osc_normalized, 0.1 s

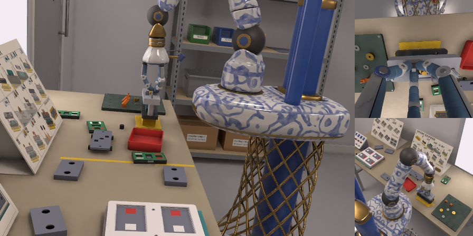R 344 -98 117, -6 1 -100, 61 79 -3, 7, tips 0 -12 146, 11 6 147, -8 5 147. Base. Camera 570 1261 426, -22 -93 -29, -97 20 12

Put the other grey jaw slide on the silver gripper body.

[0.000, 0.000, 0.000, 0.000, 0.000, 0.000, 1.00, -0.006, -0.025, 0.013, 0.025, 0.025, 0.019, -0.006, 0.006, 0.013, 0.000, 0.000, 0.000]
